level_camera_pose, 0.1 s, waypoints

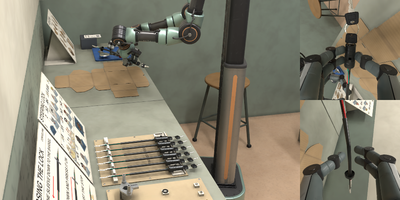R -198 611 2004, -55 21 -81, -1 -97 -24, 16, tips 0 -17 145, 12 16 147, -12 16 147. L -86 638 1916, 21 73 65, -51 65 -56, 15, tips 0 17 144, 12 -16 146, -12 -16 146. Base. Camera 804, 0 41 91, 100 -1 0
R451653751445521419499403476016t500500500i500500500m500500500 L478660729521573565449565444015t500500500i500500500m500500500 B500500500

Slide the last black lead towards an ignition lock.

R450653750445521419499403475016t500499501i500500499 L478660729521573565449565444002t500479489i500518492m500518492
